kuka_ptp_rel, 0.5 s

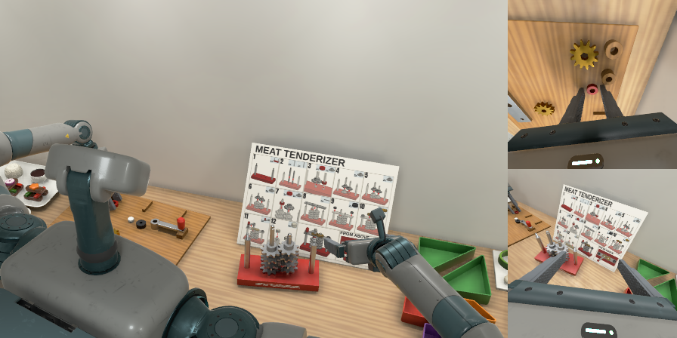R joints 96 77 -99 128 -111 32 -156, 608 -272 228, 65 53 -55, 63 -78 0, 128. L joints 79 68 -92 78 -73 68 -67, 619 513 25, 11 -32 -94, 95 31 0, 38. Torso joints 729. Base. Camera -460 -565 1169, 73 39 -57, 49 -87 2

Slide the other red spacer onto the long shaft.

L: PTP_REL {A1 0.27, A2 0.04, A3 0.08, A4 0.03, A5 0.02, A6 0.39, A7 0.11}
L: GRIP(0.2)
